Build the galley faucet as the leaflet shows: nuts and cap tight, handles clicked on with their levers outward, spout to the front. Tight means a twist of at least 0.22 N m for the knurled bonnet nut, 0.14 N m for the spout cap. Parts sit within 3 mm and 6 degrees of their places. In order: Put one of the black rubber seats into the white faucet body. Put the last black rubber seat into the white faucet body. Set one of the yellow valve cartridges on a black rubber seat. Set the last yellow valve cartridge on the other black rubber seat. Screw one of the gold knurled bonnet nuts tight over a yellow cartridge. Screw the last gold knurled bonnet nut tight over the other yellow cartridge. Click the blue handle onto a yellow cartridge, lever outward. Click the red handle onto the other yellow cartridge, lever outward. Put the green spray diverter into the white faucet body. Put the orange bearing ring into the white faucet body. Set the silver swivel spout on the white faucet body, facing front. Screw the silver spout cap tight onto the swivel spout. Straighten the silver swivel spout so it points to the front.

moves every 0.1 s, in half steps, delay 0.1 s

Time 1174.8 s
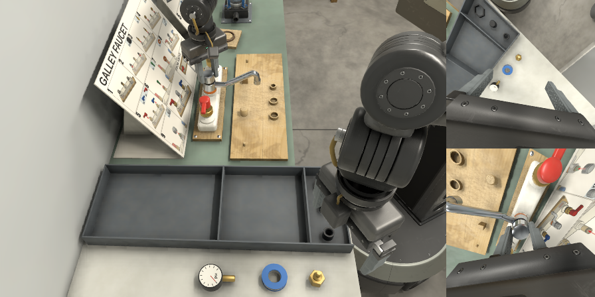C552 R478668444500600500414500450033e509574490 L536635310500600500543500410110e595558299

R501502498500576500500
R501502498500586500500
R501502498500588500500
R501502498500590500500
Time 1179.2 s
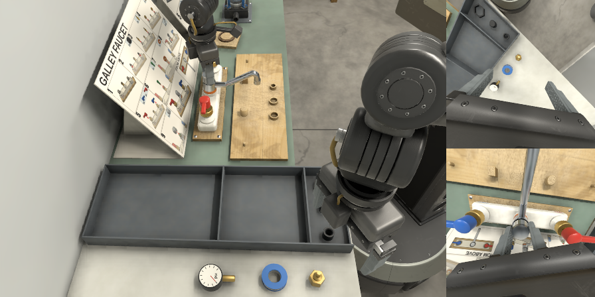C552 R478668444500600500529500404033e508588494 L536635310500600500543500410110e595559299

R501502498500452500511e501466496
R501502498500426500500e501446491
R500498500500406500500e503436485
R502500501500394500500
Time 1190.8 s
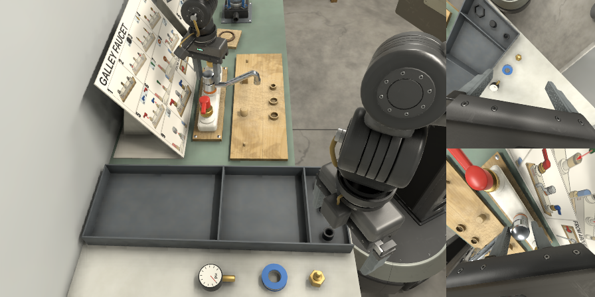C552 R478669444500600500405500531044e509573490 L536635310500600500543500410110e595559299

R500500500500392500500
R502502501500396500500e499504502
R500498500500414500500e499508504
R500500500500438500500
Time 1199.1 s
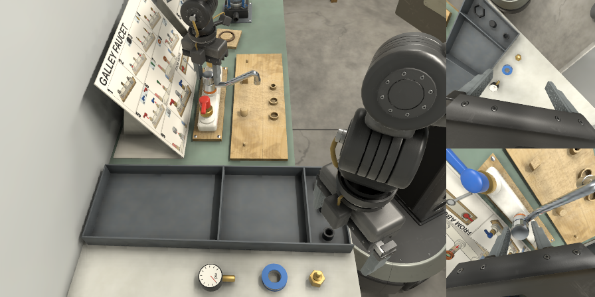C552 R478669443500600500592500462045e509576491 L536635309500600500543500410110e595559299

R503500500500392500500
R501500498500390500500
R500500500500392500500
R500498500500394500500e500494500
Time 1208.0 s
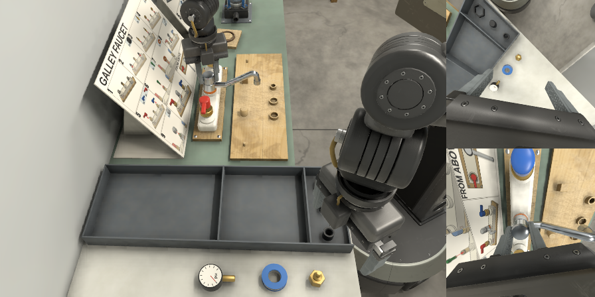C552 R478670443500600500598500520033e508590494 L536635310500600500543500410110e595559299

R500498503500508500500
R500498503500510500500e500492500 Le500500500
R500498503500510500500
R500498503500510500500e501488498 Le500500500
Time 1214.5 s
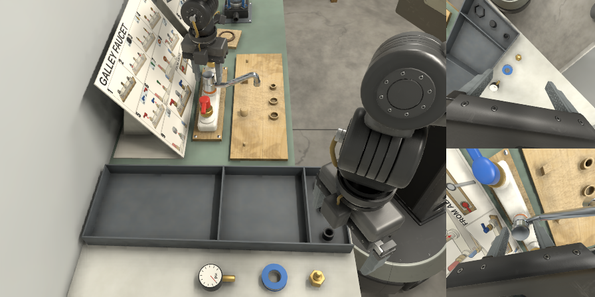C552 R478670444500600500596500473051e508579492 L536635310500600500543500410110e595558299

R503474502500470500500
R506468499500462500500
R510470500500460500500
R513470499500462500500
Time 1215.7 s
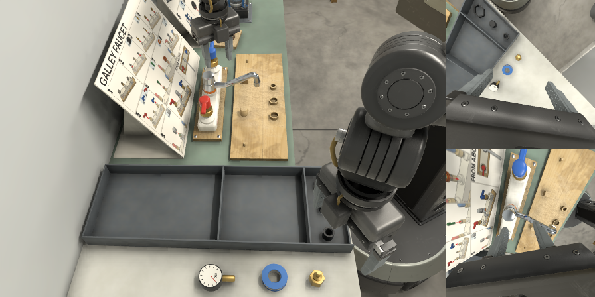C552 R487653443499600500588501547051e511564495 L536635310500600500543500410110e595558299

R531488498501462498500
R533490499500462500500e505482506
R533492499500462500500
R533496499500462500500
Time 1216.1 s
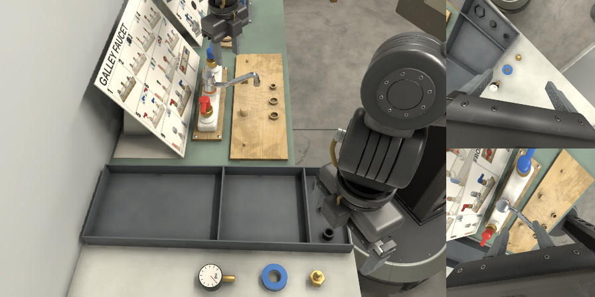C552 R493651443500600500572500569051e512560497 L536635310500600500543500410110e595558299

R534500498498462499500
R531502498498462499500
R531506498500462500500
R531512498500462500500
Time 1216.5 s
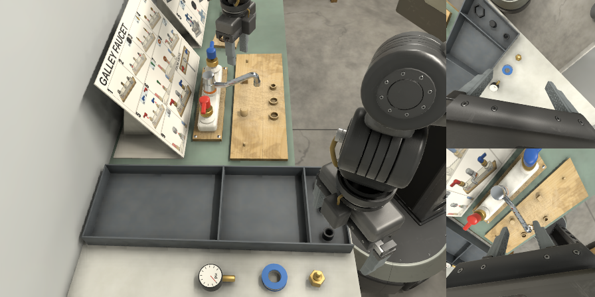C552 R500650442500600500551500586051e513559498 L536635310500600500543500410110e595558299

R530516500501462498500
R524522501501462498500
R520526500500462500500
R516528499500468500500
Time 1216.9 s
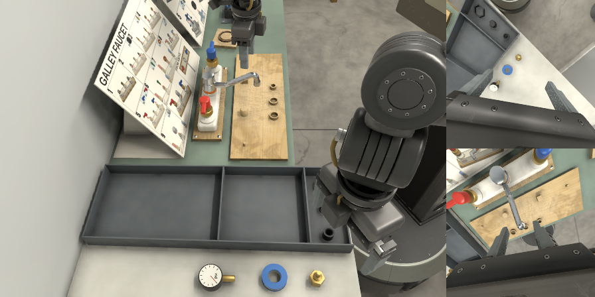C552 R505654442500600500525500597051e513560498 L536635310500600500543500410110e595558299

R513530499500476500500
R510532500500486500500
R504532501
R503528500
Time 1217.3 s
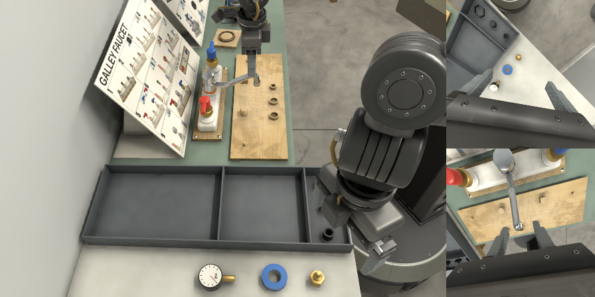C552 R508660442500600500507500600051e511564496 L536635310500600500543500410110e595558299

R500522500
R502518501
R502514501
hold
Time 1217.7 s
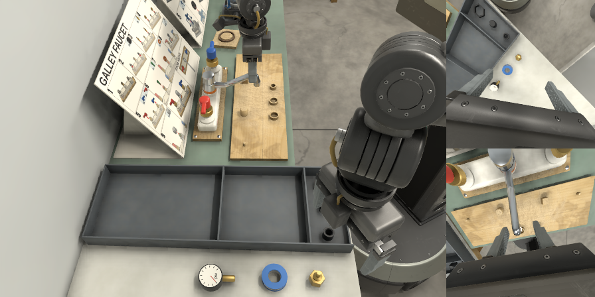C552 R509665442500600500506500600051e510567496 L536635310500600500543500410110e595558299

hold
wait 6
R500500500500500500497
hold
hold
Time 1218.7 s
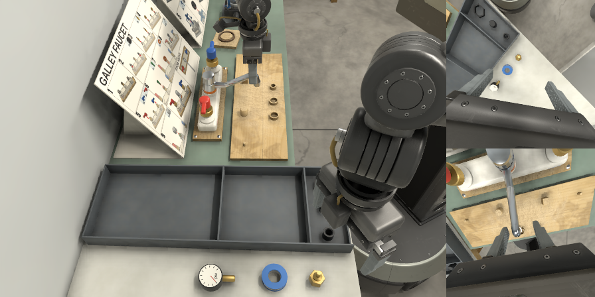C552 R509666442500600500507500600051e510568496 L536635310500600500543500410110e595558299

R500500500500500500497
hold
R500500500500500500497
hold
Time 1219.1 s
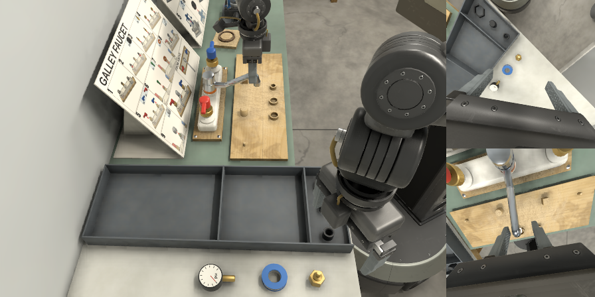C552 R508666442500600500507500600046e510568496 L536635310500600500543500410110e595558299

R502500501500500500497
hold
R500500500500500500497
hold
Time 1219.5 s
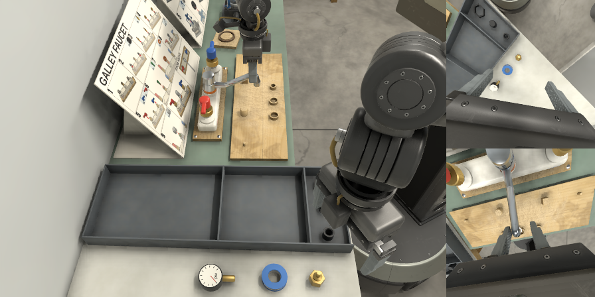C552 R509666442500600500507500600040e510568496 L536635310500600500543500410110e595558299

R501498498500500500497
hold
R500500500500500500497
hold
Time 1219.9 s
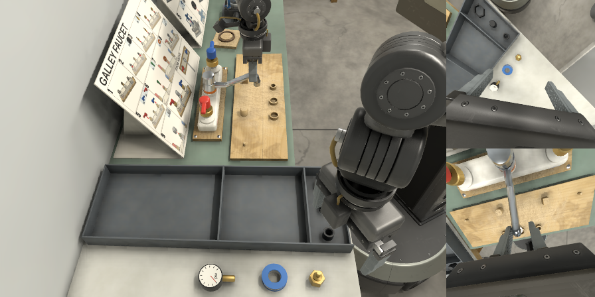C552 R509666442500600500507500600034e510568496 L536635310500600500543500410110e595558299

R500500500500500500497
hold
R502500501500500500497
hold
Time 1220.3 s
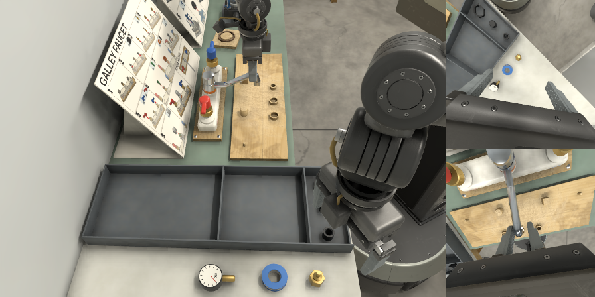C552 R509666442500600500507500600028e510568496 L536635310500600500543500410110e595558299

R500500500500500500497
hold
R500500500500500500497
hold
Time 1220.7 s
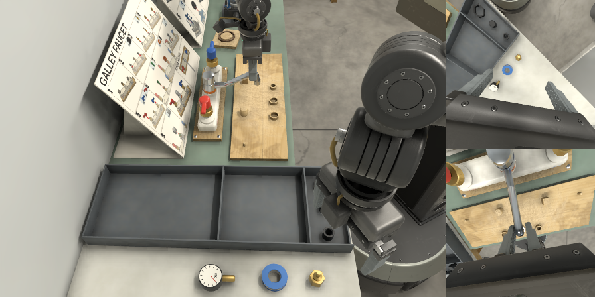C552 R509666442500600500507500600022e510568496 L536635310500600500543500410110e595558299

R502500501500500500497
hold
R500498500500500500497
hold
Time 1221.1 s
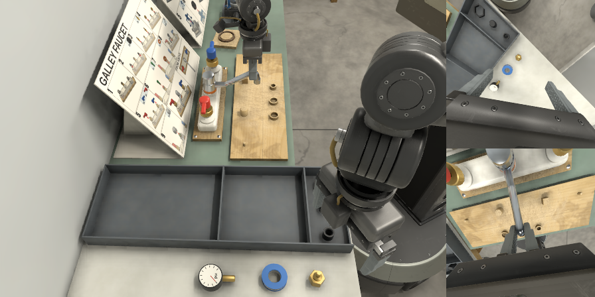C552 R509666442500600500507500600016e510568496 L536635310500600500543500410110e595558299

hold
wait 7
R500500500500500500534
hold
hold
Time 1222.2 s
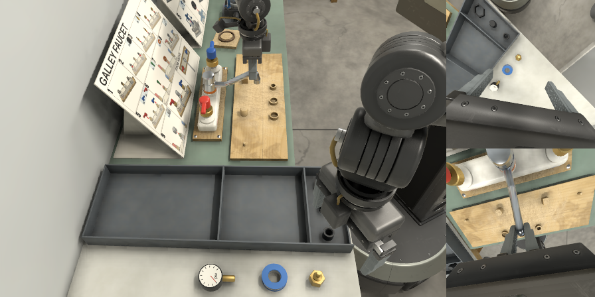C552 R508666442500600500507500600016e510568496 L536635310500600500543500410110e595558299

hold
hold
hold
hold
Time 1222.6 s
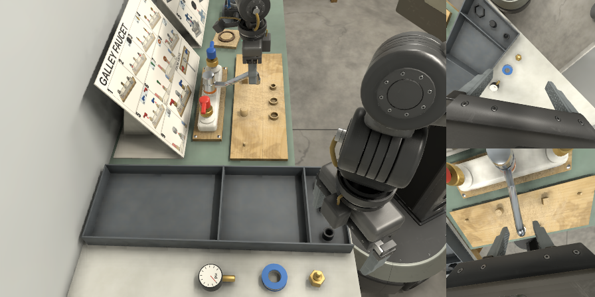C552 R508666442500600500507500600050e510568496 L536635310500600500543500410110e595558299

hold
R502480501500500500506
R502460501500500500513
R503436502
R506418505500500500506
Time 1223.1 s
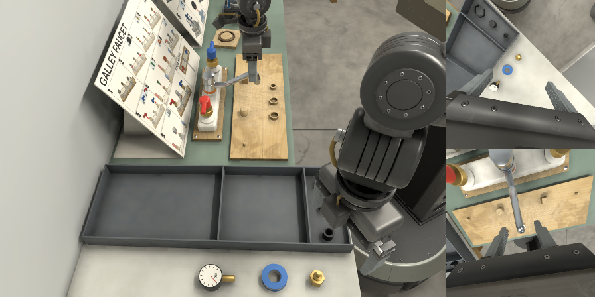C552 R509662442500600500507500600062e511566497 L536635310500600500543500410110e595558299

R517410515e526438526
R527412527500500500506
R539424546
R550440561500500500506e534458565
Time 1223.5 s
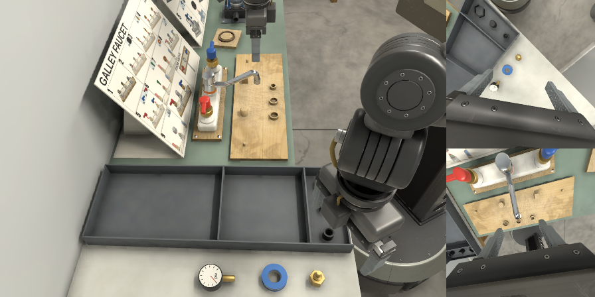C552 R512645445500600500507500600074e516554502 L536635309500600500543500410110e595559299

R560460571
R563474573
R558486567e533496566
R550492557
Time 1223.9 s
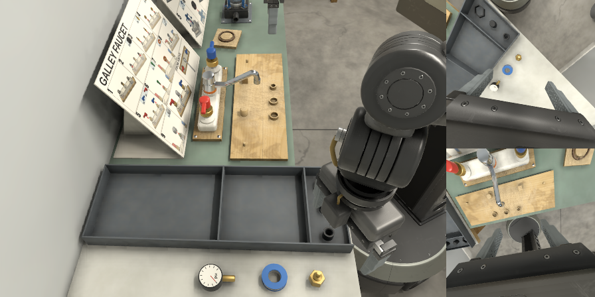C552 R523635458499600499507501600080e523549517 L536635310500600500543500410110e595558299

R536498539e523496537
R522500521501498498500e522474514
R515502513e540428490
R509498511501500498500e546418484
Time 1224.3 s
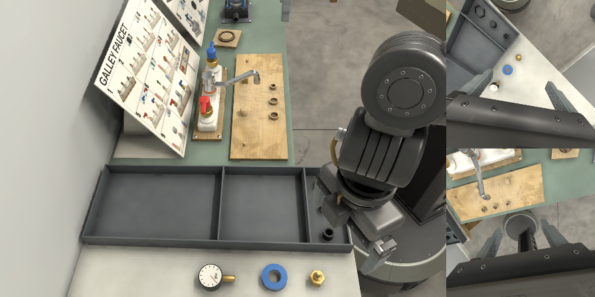C552 R531634467500600499506501600080e529546526 L536635310500600500543500410110e595558299

R506496509
hold
hold
hold
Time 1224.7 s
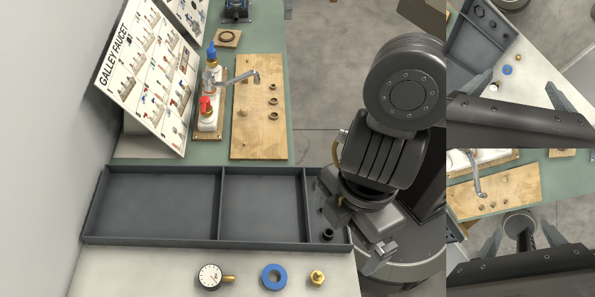C552 R532634469500600500506500600080e535536524 L536635309500600500543500410110e595558299

hold
hold
R501498498
hold
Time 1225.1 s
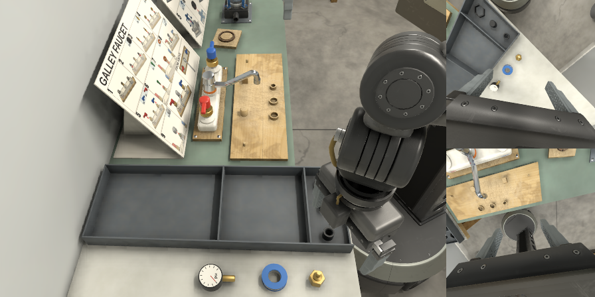C552 R532634469500600500506500600080e535536524 L536635310500600500543500410110e595558299

hold
hold
hold
hold
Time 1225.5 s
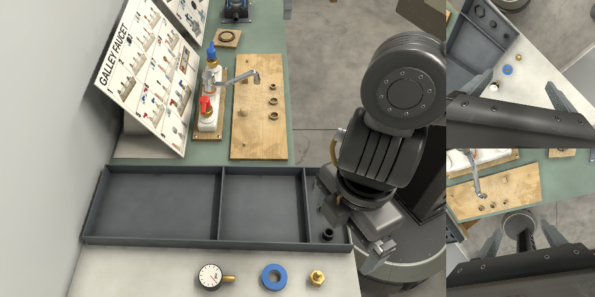C552 R532634469500600500506500600080e535536524 L536635310500600500543500410110e595558299

hold
hold
hold
hold
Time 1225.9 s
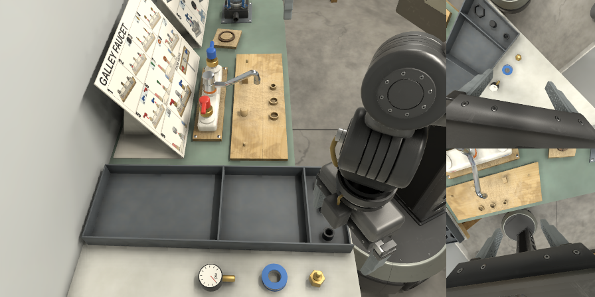C552 R532634469500600500506500600080e535536524 L536635310500600500543500410110e595558299

hold
hold
hold
hold
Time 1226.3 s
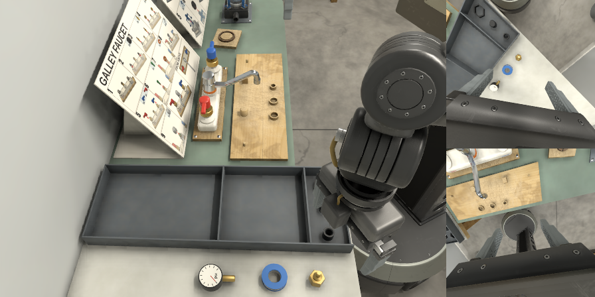C552 R532634469500600500506500600080e535536524 L536635310500600500543500410110e595558299

done
